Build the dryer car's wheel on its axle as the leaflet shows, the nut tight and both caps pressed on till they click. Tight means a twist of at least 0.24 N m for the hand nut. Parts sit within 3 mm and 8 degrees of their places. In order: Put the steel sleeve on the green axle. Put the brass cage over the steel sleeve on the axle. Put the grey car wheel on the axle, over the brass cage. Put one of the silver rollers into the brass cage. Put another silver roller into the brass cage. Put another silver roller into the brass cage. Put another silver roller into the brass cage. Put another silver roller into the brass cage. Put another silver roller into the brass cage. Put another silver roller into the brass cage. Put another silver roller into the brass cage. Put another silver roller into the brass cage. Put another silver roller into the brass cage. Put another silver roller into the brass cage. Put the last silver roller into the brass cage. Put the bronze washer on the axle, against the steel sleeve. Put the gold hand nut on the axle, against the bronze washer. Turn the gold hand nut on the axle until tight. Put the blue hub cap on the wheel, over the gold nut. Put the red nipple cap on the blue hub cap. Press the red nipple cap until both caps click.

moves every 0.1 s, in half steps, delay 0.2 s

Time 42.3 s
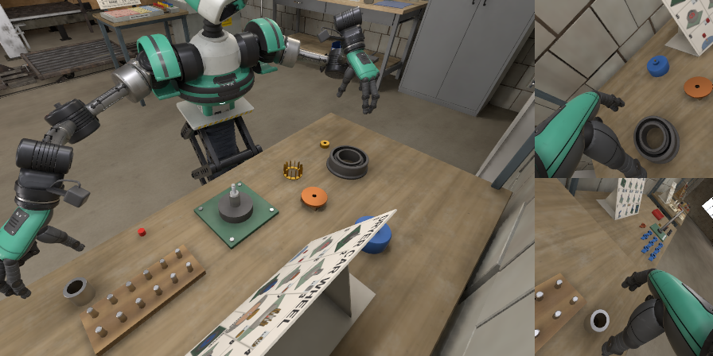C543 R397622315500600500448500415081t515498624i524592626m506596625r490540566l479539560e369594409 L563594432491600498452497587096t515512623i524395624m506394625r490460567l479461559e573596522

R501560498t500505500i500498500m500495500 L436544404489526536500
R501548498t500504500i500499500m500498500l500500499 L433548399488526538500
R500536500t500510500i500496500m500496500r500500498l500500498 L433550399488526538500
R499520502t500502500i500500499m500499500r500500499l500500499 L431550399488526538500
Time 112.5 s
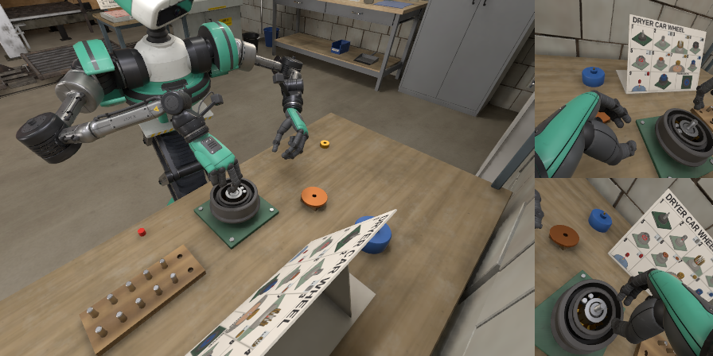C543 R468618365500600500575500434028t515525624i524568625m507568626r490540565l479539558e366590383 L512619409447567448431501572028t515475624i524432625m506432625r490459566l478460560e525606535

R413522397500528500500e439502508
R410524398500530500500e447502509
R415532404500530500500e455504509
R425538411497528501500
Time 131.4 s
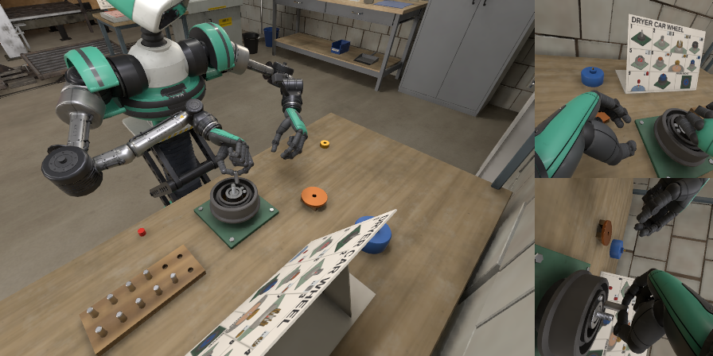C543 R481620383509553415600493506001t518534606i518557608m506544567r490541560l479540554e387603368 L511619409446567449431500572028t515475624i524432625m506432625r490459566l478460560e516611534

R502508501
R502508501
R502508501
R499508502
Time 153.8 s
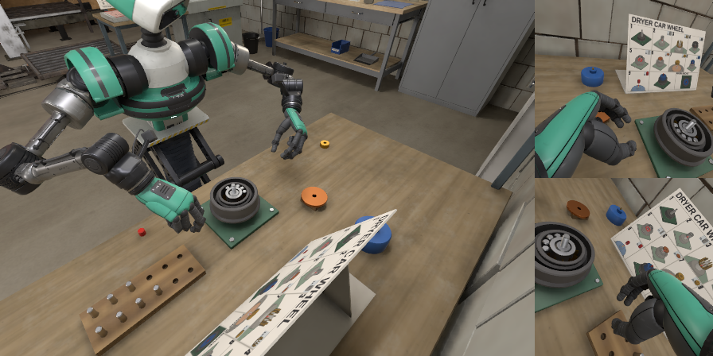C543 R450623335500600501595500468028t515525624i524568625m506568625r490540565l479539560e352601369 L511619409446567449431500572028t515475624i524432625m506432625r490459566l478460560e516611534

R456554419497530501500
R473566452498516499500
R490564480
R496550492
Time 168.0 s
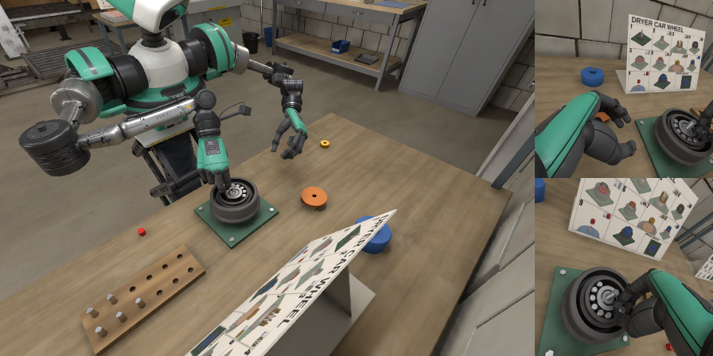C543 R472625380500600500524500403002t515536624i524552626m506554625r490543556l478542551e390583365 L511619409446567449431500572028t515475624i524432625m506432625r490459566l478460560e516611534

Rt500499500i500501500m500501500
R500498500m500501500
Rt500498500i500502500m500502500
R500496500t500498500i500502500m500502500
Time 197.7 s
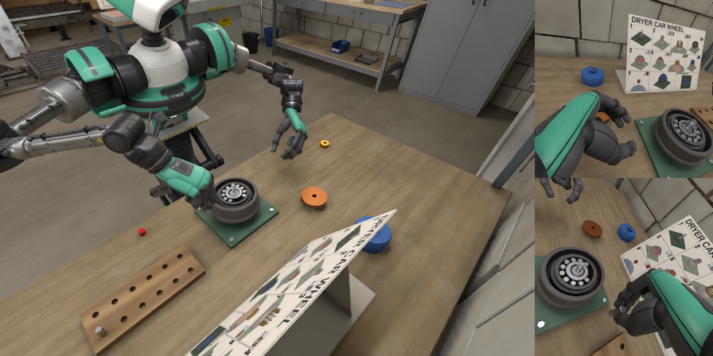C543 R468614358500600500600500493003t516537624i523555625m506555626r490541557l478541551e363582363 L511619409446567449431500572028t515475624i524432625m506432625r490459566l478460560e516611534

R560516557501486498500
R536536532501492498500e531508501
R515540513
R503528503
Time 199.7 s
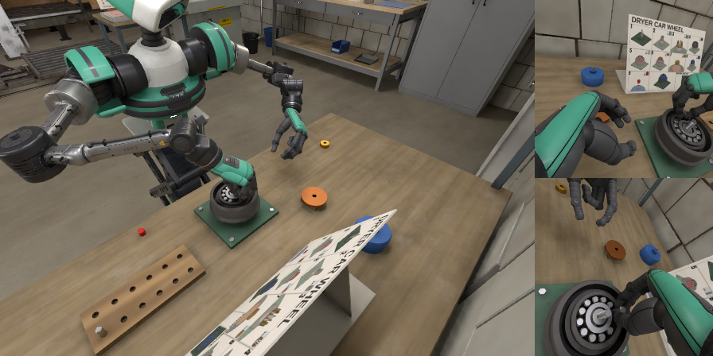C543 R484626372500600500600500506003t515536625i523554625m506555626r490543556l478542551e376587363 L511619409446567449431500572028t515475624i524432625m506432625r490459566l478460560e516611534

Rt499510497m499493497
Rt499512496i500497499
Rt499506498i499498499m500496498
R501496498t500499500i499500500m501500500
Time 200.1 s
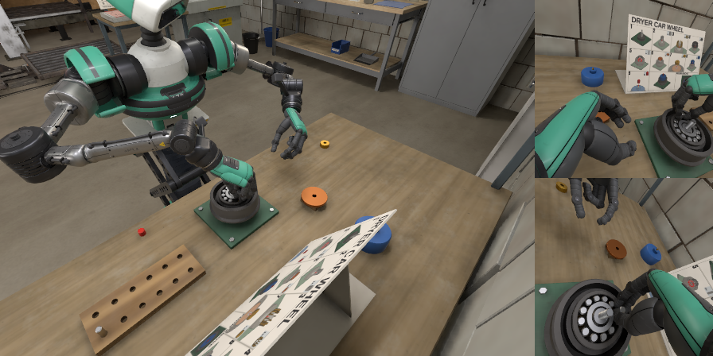C543 R484626372500600500600500506003t515536625i524554625m506554626r490543556l478542551e376587363 L511619409446567449431500572028t515475624i524432625m506432625r490459566l478460560e516611534

Ri500501500m501502500
Rt500499500i500502500m500502500
Rt500499500i500503500m500503500
Rt500498500i500503500m500503500
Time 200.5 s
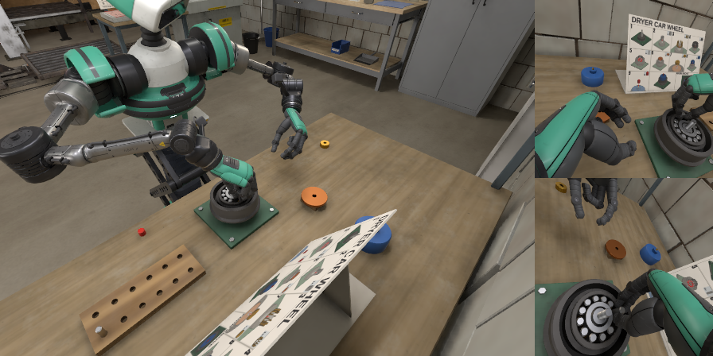C543 R484626372500600500600500506008t515534625i524556625m506556626r490543556l478542551e376587363 L511619409446567449431500572028t515475624i524432625m506432625r490459566l478460560e516611534

R500492500t500492499i500509500m500509499r500498504l500498503
R501480498t500491499i500510500m500511499r500499504l500499503
R499462496t500494500r500498507l501498506
R494444492i500505500l501499503
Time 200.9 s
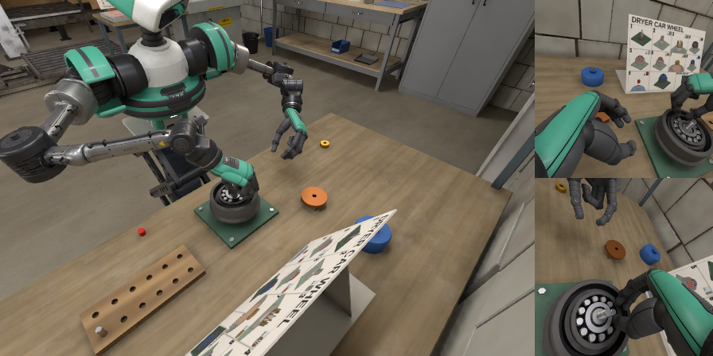C543 R484624372500600500600500506021t515528624i523564625m506564625r490542559l478541553e376586363 L511619409446567449431500572028t515475624i524432625m506432625r490459566l478460560e516611534

R475448471500506500500r500500503
R446478439500514500500r500500502l500500502e446486500
R421508410500520500500r500500502l500500503e422496503
R413520397500524500500l500500502e418502508
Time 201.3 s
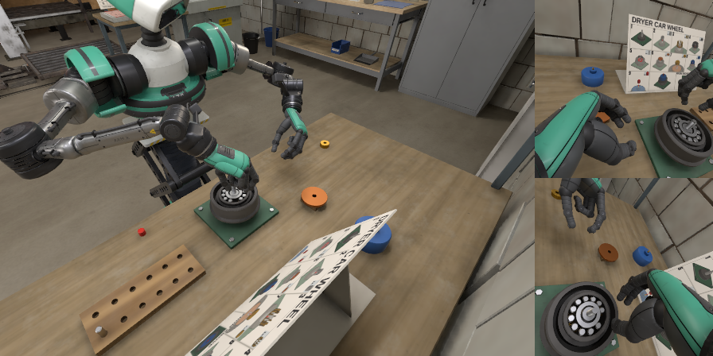C543 R477616363500600500600500500028t515525625i524569625m507569625r490541564l478540557e372583363 L511619409446567449431500572028t515475624i524432625m506432625r490459566l478460560e516611534

R411522397499524502500r500500502l500500502e423504511
R410520398499524502500e424500516
R406520399500524500500
R405518397500524500500
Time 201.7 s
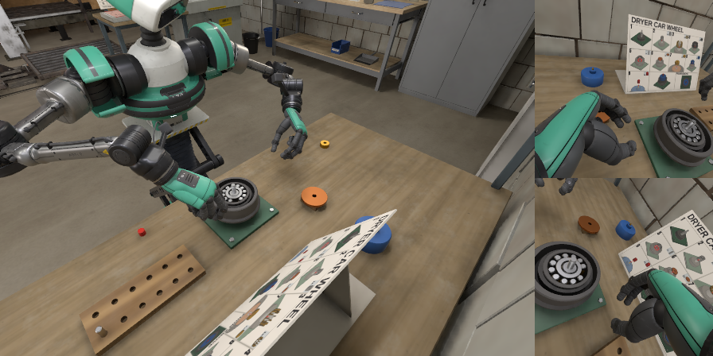C543 R459620342500600500599500483028t515525625i524569625m507569625r490541566l478539559e355583365 L511619409446567449431500572028t515475624i524432625m506432625r490459566l478460560e516611534

R404518392499524502500
R408518392499524502500
R411518395500524500500
R415518398500524500500
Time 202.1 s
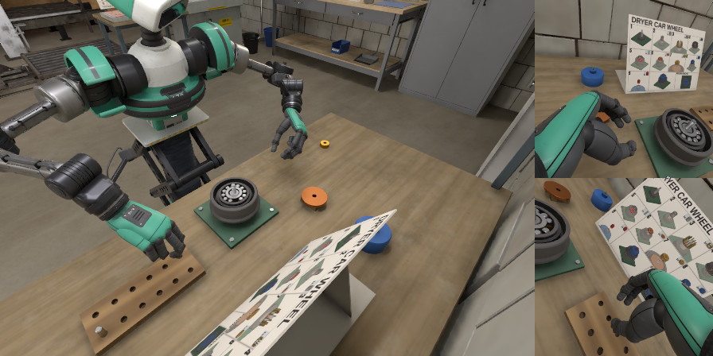C543 R440624321500600500594500467028t515525625i524569625m507569625r490541566l478539559e345584369 L511619409446567449431500572028t515475624i524432625m506432625r490459566l478460560e516611534

R416520400500524500500
R415526402497526501500
R430540417497522501500e497500501
R453558443
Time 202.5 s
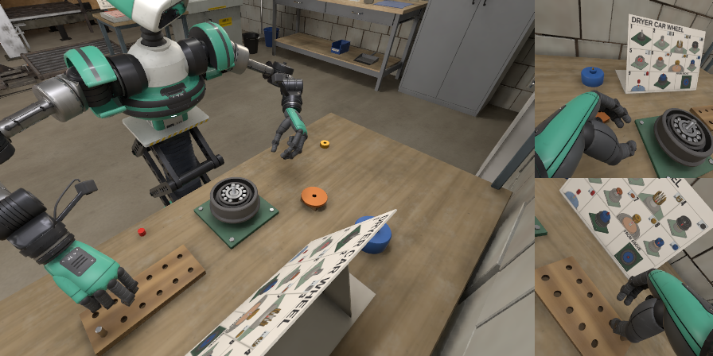C543 R425628303500600500588500453028t515525625i524569625m507569625r490541566l478539559e342585370 L511619409446567449431500572028t515475624i524432625m506432625r490459566l478460560e516611534

R477562472500504500500
R494556492
R500534500
R501516503
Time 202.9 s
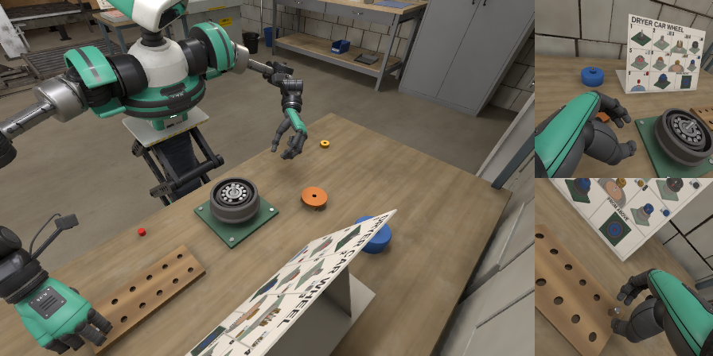C543 R418640295500600501586500448028t515525625i524569625m507569625r490541566l478539559e343586370 L511619409446567449431500572028t515475624i524432625m506432625r490459566l478460560e516611534

hold
hold
R500498500
Rt500504500i500499501m500498501
Rt500506500i500496501m500496501
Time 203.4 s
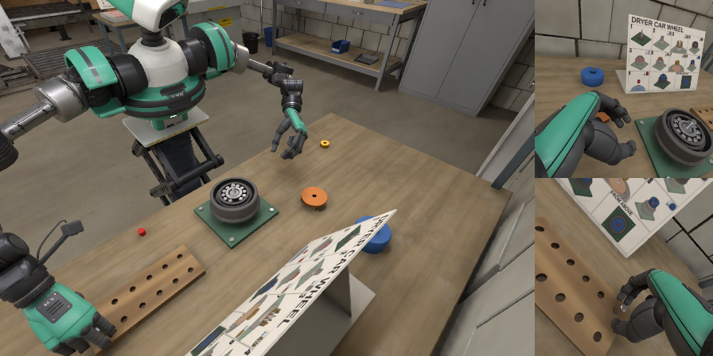C543 R418642295500600500586500448028t515525625i524569625m507569625r490541566l478539559e343587370 L511619409446567449431500572028t515475624i524432625m506432625r490459566l478460560e516611534

Rt500506499i500496500m500495500
Rt500505500i500493500m500494500
Rt500505500i500493500m500494500
Ri500494500m500495500
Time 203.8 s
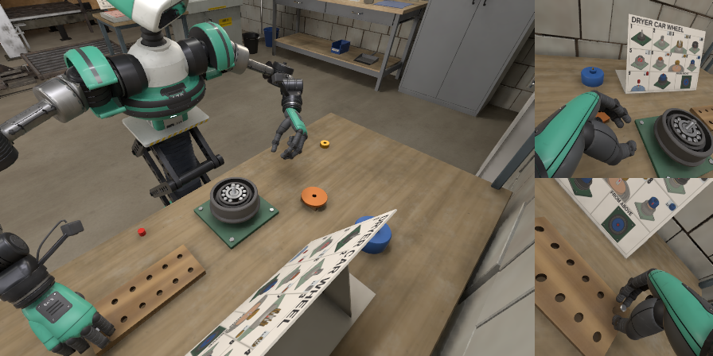C543 R418642295500600500586500448017t515532624i524564626m507564625r490541566l478539559e343587370 L511619409446567449431500572028t515475624i524432625m506432625r490459566l478460560e516611534

Rt500505500i500493500m500494500
Rt500505500i500493500m500494500
Rt500505500i500493500m500494500
Rt500503499i500497499m500498499
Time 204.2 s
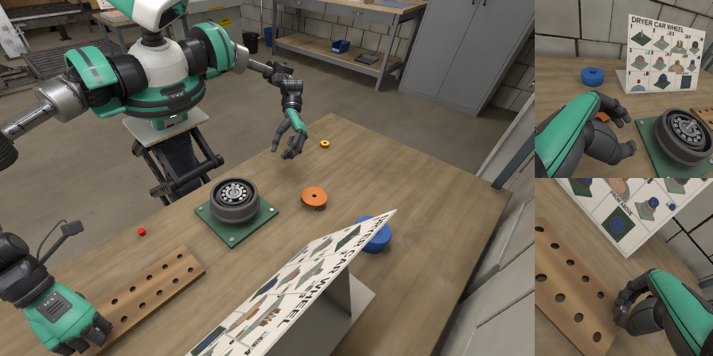C543 R418642295500600500586500448006t515536625i524557626m507557626r490541566l478539559e343587370 L511619409446567449431500572028t515475624i524432625m506432625r490459566l478460560e516611534

Rt501509496i499496497m499497497r500500498l501500499
Rt501515494i498494497m499495496r500500497l501500497
Rt501516494i498494497m499494496
Rt501514495i498493497m500493497r500500497
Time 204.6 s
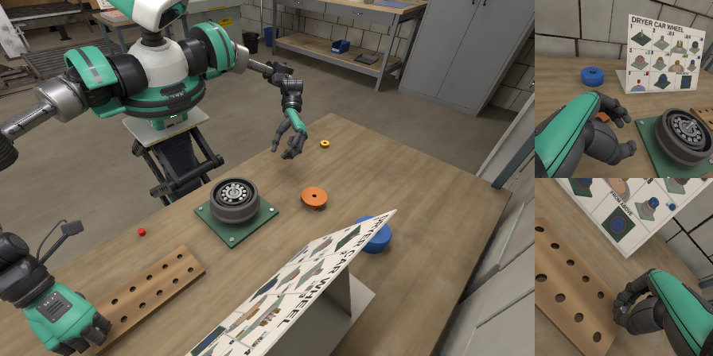C543 R418642295500600500586500448003t515538624i524555626m506556625r490541564l479540558e343587370 L511619409446567449431500572028t515475624i524432625m506432625r490459566l478460560e516611534

R500496500t501513496r500500497l500500498
R500480500l501500498
R502458501r500500497l501501498
R511434512l500501498
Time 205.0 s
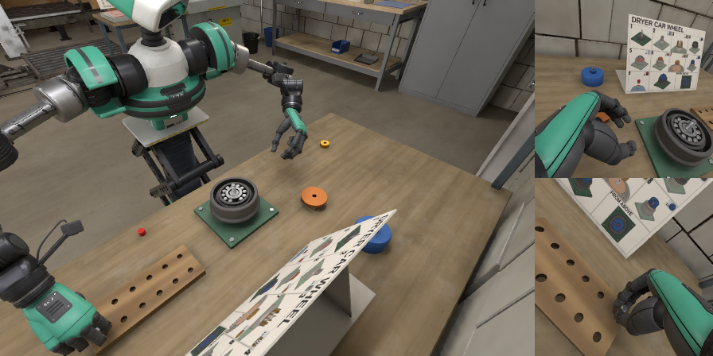C543 R418641295500600500586500448002t515538624i524554625m506556625r490541561l479540555e343587370 L511619409446567449431500572028t515475624i524432625m506432625r490459566l478460560e516611534

R523424528r500500497l500500498
R548436561500498500500l500500498
R571456589500496500500
R588468607r499501498l500501498
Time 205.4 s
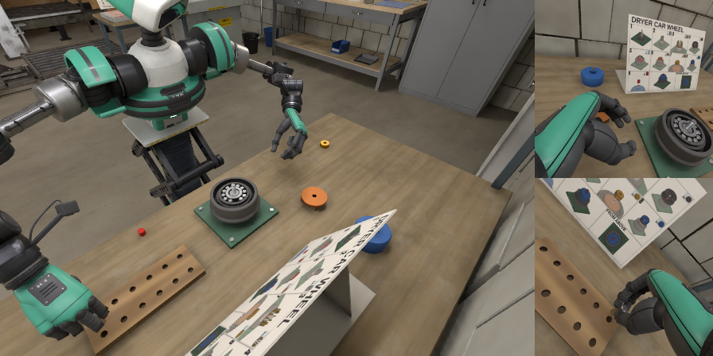C543 R423627301500600500586500449002t515538624i524555625m506557625r491541558l479540553e341584370 L511619409446567449431500572028t515475624i524432625m506432625r490459566l478460560e516611534

R592468608500496500500e515490492
R592472608
R586474607500496500500
R587476609502496501500r500502499l500501500
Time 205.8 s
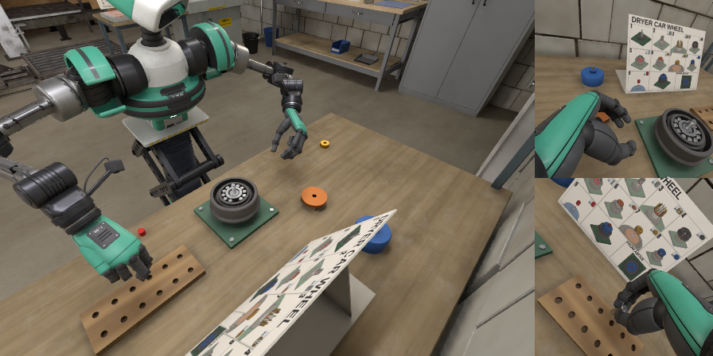C543 R441621322500600499587500451002t515538624i524554625m506557625r490541556l479541551e343582369 L511619409446567449431500572028t515475624i524432625m506432625r490459566l478460560e516611534

R591474612502496501500
R593474611500496500500e567494479
R594476609500496500500e577490480
R592476607501496498500e583490484
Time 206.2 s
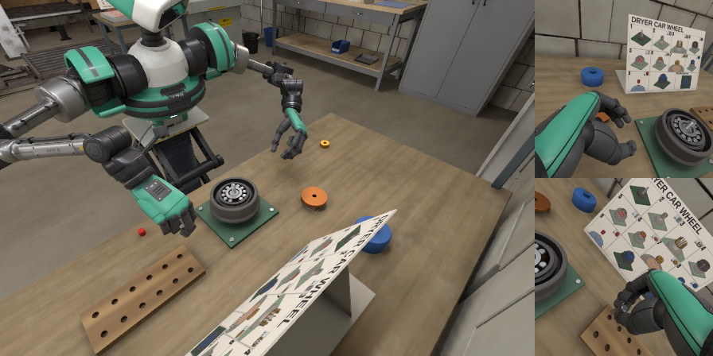C543 R459616345500600500588500453002t515539624i524554625m506557625r490543556l478542551e354582365 L511619409446567449431500572028t515475624i524432625m506432625r490459566l478460560e516611534

R585482604500496500500e590492488
R569500587500496500500e575498494
R552524567e555508498
R530536537
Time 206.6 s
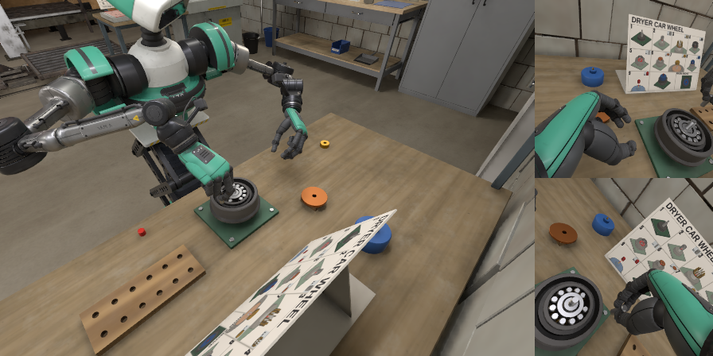C543 R477614367500600500590500455002t515539624i524554625m506557625r490543556l478542551e371581363 L511619409446567449431500572028t515475624i524432625m506432625r490459566l478460560e516611534

R512538514
R500524500
R498508499
hold
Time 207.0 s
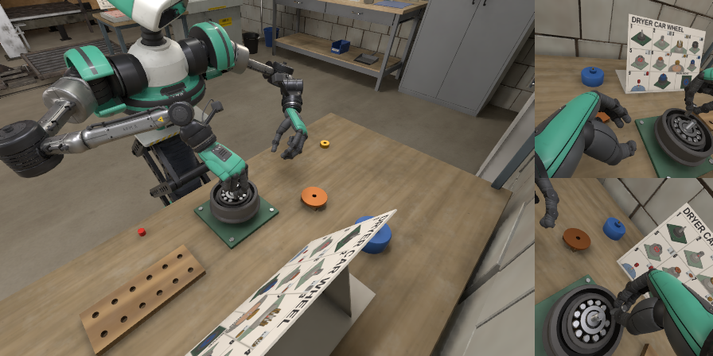C543 R480620370500600500590500456002t515539624i524554625m506557625r490543556l478542551e375583363 L511619409446567449431500572028t515475624i524432625m506432625r490459566l478460560e516611534

hold
R499500502
R499500504
R498502506
hold
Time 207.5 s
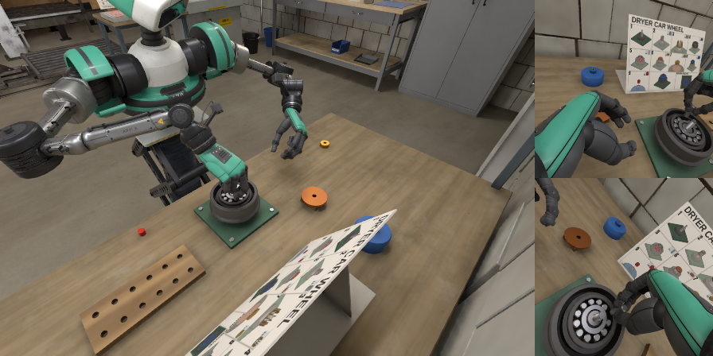C543 R480620370500600500590500456002t515539624i524554625m506557625r490543556l478542551e375583363 L511619409446567449431500572028t515475624i524432625m506432625r490459566l478460560e516611534

R499504502
R500506500
R499512502
R499516502
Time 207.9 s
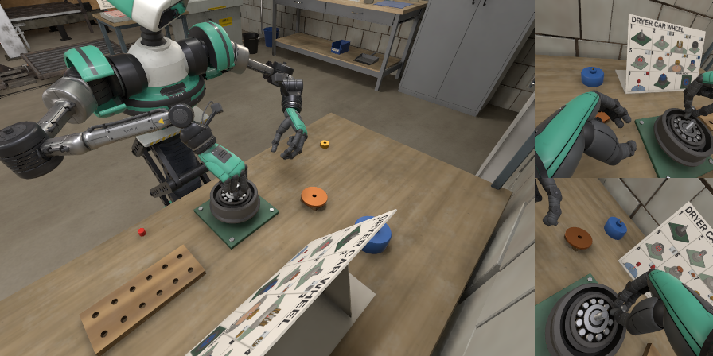C543 R480621371500600500590500456002t515539624i524554625m506557625r490543556l478542551e375584363 L511619409446567449431500572028t515475624i524432625m506432625r490459566l478460560e516611534

R499520502
R499522502
R499516502
hold
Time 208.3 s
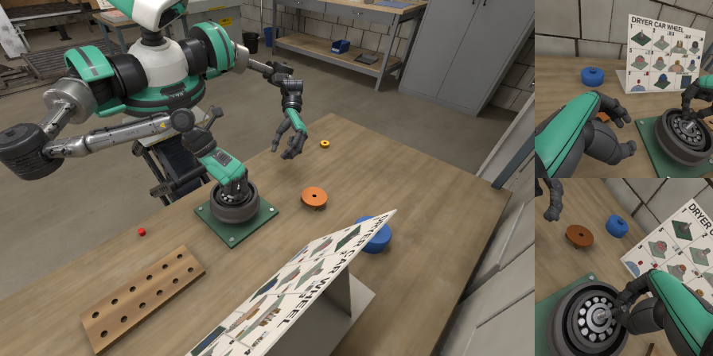C543 R480624371500600500590500456002t515539624i524554625m506557625r490543556l478542551e375585363 L511619409446567449431500572028t515475624i524432625m506432625r490459566l478460560e516611534

hold
hold
R500498500t501507498i499497499m500496498 L515506486510500488500t500505500i500494500m500495500
Rt500501500i500499500m500499500 L532514470522500477500t500511500i500489500m500489500
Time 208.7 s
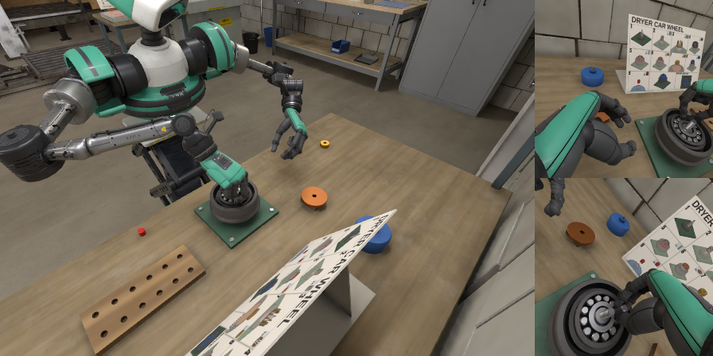C543 R480626371500600500590500456002t515539624i524554625m506557625r490543556l478542551e374586363 L511619409446567449431500572028t515475624i524432625m506432625r490459566l478460560e516611534

R500498500t500499500i500501500m500501500 L550522453534500465500t500516500i500484500m500484500
Rt500499500i500502500m500502500 L562528442543500455500t500518500i500483500m500483500
Rt500498500i500502500m500503500 L568530436548500448500t500518500i500482500m500482500
R500496500t500497500i500503500m500503500 L567530435548498446500t501517500i500483500m500482500
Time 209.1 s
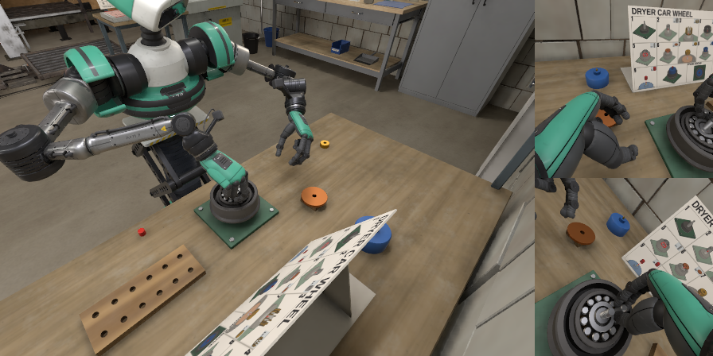C543 R480626371500600500590500456006t515537625i524556626m506558626r490543556l478542551e374585363 L521624401463586465431500573059t514490625i524416626m506416625r490459566l478460560e519611517

R500482500t500492500i500509500m500509500r500498504l501498502 L558536443545498449500t501514499i500489500m500486500
R498464499t500490500i500511500m500509500r500499504l500499502 L549538450541500456500i500495500
R488448486506500495500r500498507l501498506 L533542468526500470500i500497499
R474444469515502492500i499504500m500502500l500500504 L517538485
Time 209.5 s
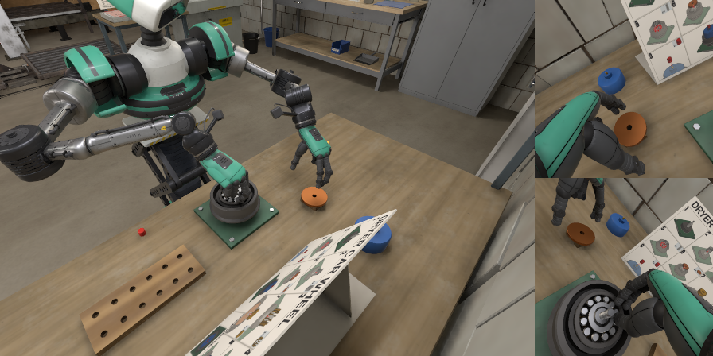C543 R480623371500600500590500456021t515530625i524564626m506566626r490541559l478541553e375584363 L534632391494600495431499573095t515508624i524399626m506397625r490459566l478460560e519605494

R453464443533504483500r500500504l500499502e419498504 L507528498
R438490424550504474500r500500502l500500502e398512512 Li500499500
R426510408560506469500r500500502e391522520
R424516403561508467500
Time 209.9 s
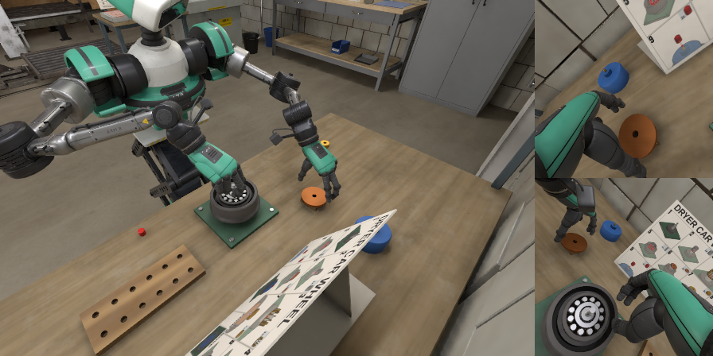C543 R474615364508599515589499454028t515526625i523568626m506568626r490541564l478540556e361584364 L537637389500600500431500573096t515509624i524397625m506397625r490459566l478460560e518606491

R427518406556508467500r500500502l500500502
R435518414551506470500
R450514434541504477500
R466508454528504484500l501499501
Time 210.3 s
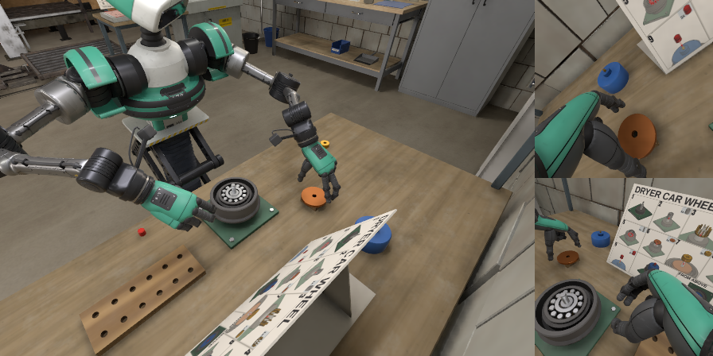C543 R459618344532578554586499450028t515525625i523568626m506568626r490541566l478540559e347589368 L537637389500600500431500572096t515510624i524397625m506397625r490459566l478460560e518606491

R484504478516502490500
hold
hold
hold
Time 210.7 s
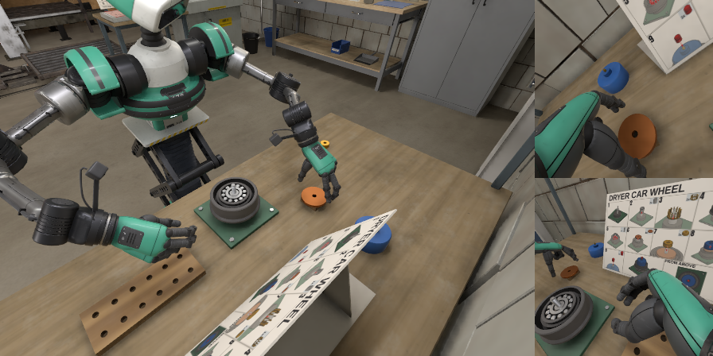C543 R454619338539567563585499448028t515525625i523568626m506568626r490541566l479539560e346591369 L537637389500600500431500573096t515510624i524397625m506397625r490459566l478460560e518606491

hold
R500498500
L498502499
L499514497
L502528494
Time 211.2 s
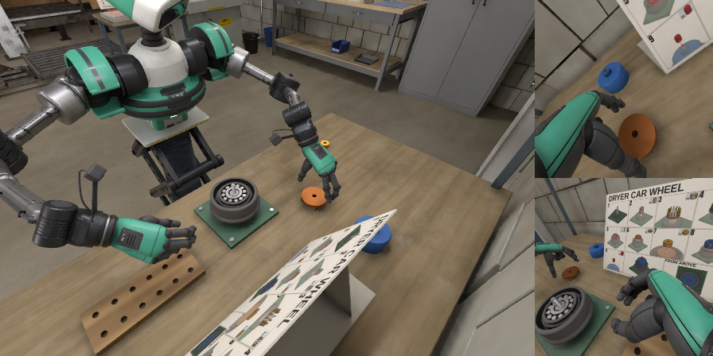C543 R454619339539567563585499448028t515525625i523568626m506568626r490541566l479539560e346591369 L536638389500600500431500573096t515510624i524397625m506397625r490459566l478460560e518606491

L502536494
L501536496e497506501
L498522499
hold
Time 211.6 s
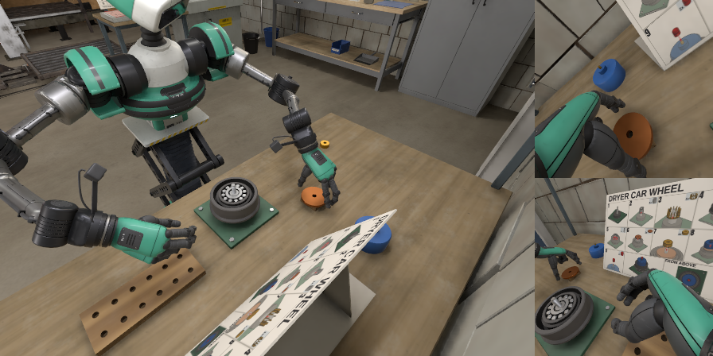C543 R454619339539567563585499448028t515525625i523568626m506568626r490541566l479539560e346591369 L537644388500600500431500573096t515510624i524397625m506397625r490459566l478460560e517608491

hold
L500500500
hold
Lt500493501i500504501m500505500
L499498502
Li500504500m500505500
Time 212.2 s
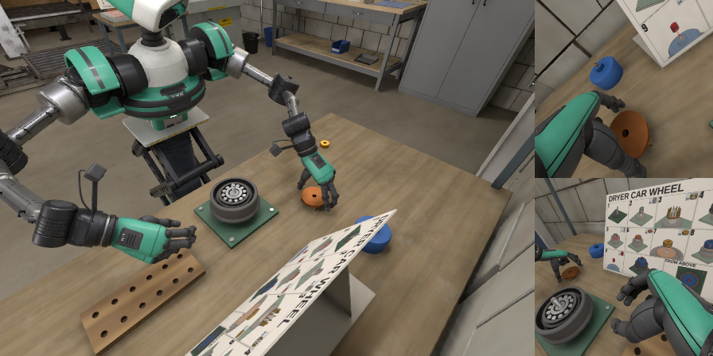C543 R454619339539567563585499448028t515525625i523568626m506568626r490541566l479539560e346591369 L537645388500600500431500572096t515508624i524398625m506398625r490459566l478460560e517608491

Lt499496500i500503500m500505500
L500498500m500505500
Lt500497500i500503500m500505500
Lt500497500m500505500
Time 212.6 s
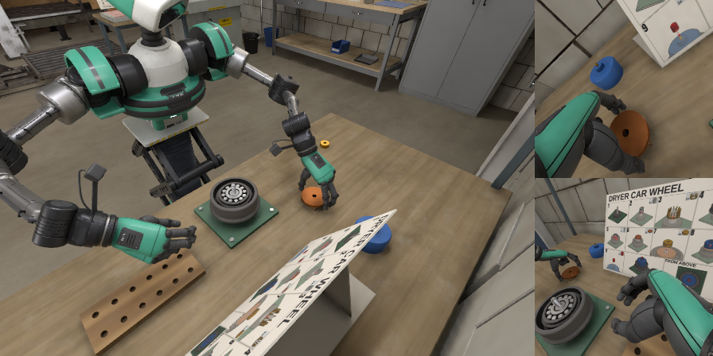C543 R454619339539567563585499448028t515525625i523568626m506568626r490541566l479539560e346591369 L537645388500600500431500572083t515501625i524402626m506404625r490459566l478460560e517608491

Lt500502500i500503500m500505500
Li500503500m500505500
Lm501500500
Lt500501500i500502500m500499500
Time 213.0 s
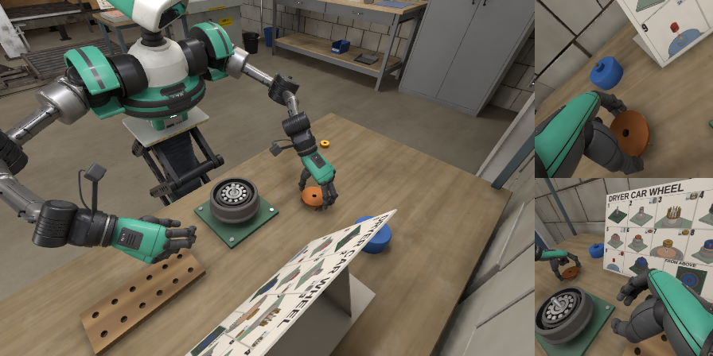C543 R454619339539567563585499448028t515525625i523568626m506568626r490541566l479539560e346591369 L537645388500600500431500572079t515502625i524407626m506410626r490459566l478460560e517608491

Lt500501500i500502500
Li500502500
Lt500501500i500502500
Lt500501500i500502500
Li500502500
Lt500501500i500503500
Lt500499500i500498500m500501500
Lt501492501i500501500m500504500r500500499l501500499
Lt501485502i500505500m500507499r500500497l501500497
Lt501483501i499508500m500509499
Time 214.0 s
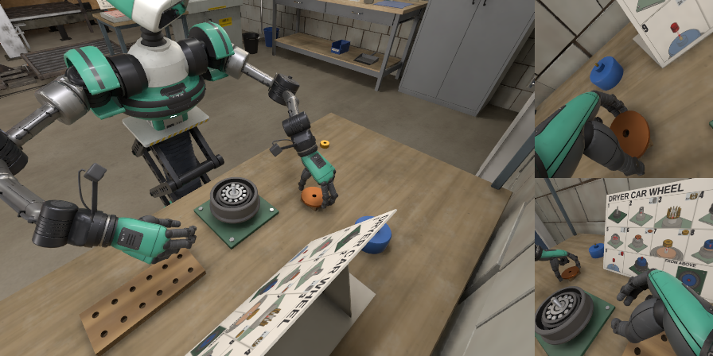C543 R454619339539567563585499448028t515525625i523568626m506568626r490541566l479539560e346591369 L537645388500600500431500572076t515501625i524410626m506410626r490459565l479460559e517608491

Lt500486501r500500497
Lt500485500i499508500m500509499r500500497l501500498
Ll501500498
Lr500500497l500500498
Ll500500498
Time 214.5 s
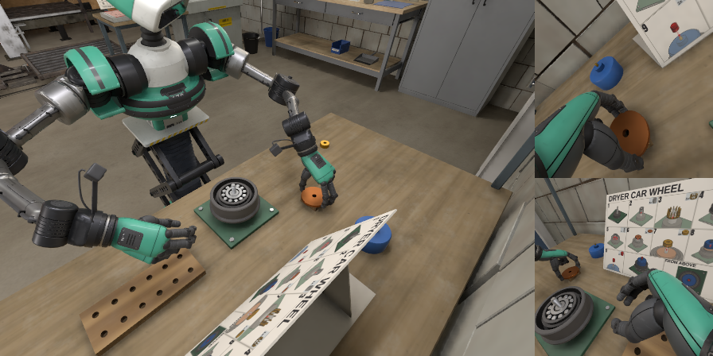C543 R454619339539567563585499448028t515525625i523568626m506568626r490541566l479539560e346591369 L537645388500600500431500572073t515499625i523412626m506411625r490460559l479460554e517608491

Lr500499497l500500498
hold
L500490500r500499498l500499498
L497472501
L486448498
L458432493i500507500r500499499l500499499
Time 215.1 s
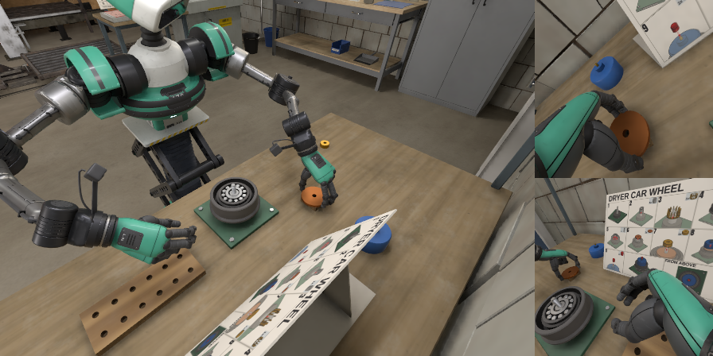C543 R455619338539567563585499448028t515525625i523568626m506568626r490541566l479539560e346591369 L537643388500600500431500572073t515499625i523412626m506411625r490459557l478460552e517608491

L427426485
L401432481
L386440477
L378446476e480482443
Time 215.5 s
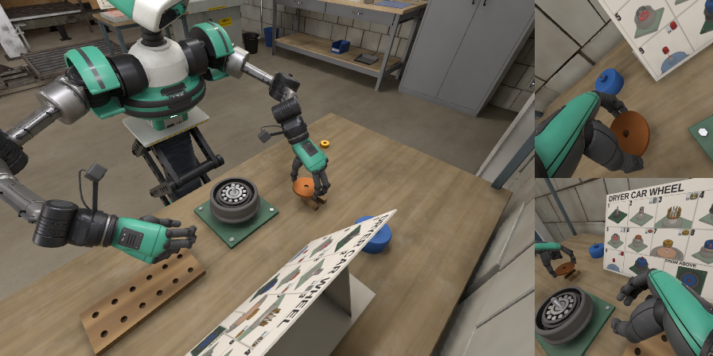C543 R454619339539567563585499448028t515525625i523568626m506568626r490541566l479539560e346591369 L521629385500600499431501572072t515499625i524412626m506411625r490458556l478459551e517604486

L378446476e476478438
L381444477e470476434
L387446479e464474434
L393448479e470454440
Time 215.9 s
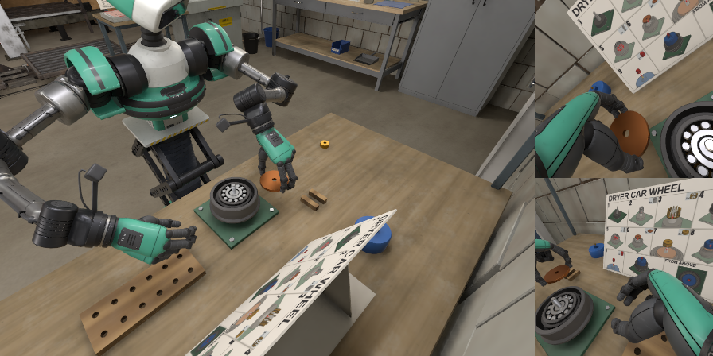C543 R455619338539567563585499448028t515525625i523568626m506568626r490541566l479539560e346591369 L500619381500600499431501572072t515499625i524412626m506411625r490458556l478459551e512601474

L409462482e479442454
L430490489e486452471
L456514493e494470486
L476530497e499486496
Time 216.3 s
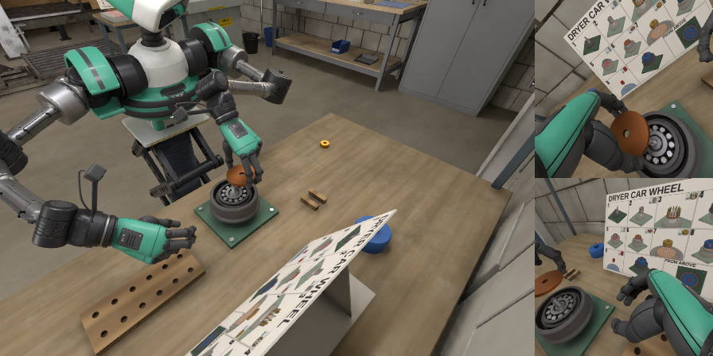C543 R454619338539567563585499448028t515525625i523568626m506568626r490541566l479539560e346591369 L480613377501600500431501572072t515499625i524412626m506411625r490458556l478459551e507592465

L492530500e502500501
hold
hold
L499496502
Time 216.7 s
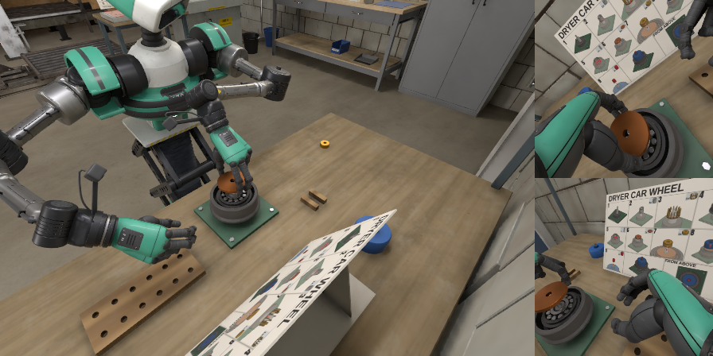C543 R455619338539567563585499448028t515525625i523568626m506568626r490541566l479539560e346591369 L478618376500600500431500572072t515499625i524412626m506411625r490458556l478459551e507590464

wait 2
L499500502
L499502504
L499506504
L499508502
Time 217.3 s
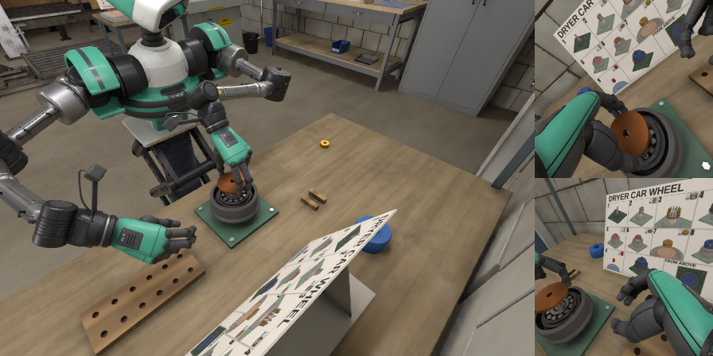C543 R454619338539567563585499448028t515525625i523568626m506568626r490541566l479539560e346591369 L478619377500600500431500572072t515499625i524412626m506411625r490458556l478459551e507591464

L499520502
L500530500
L500534500
L500528500
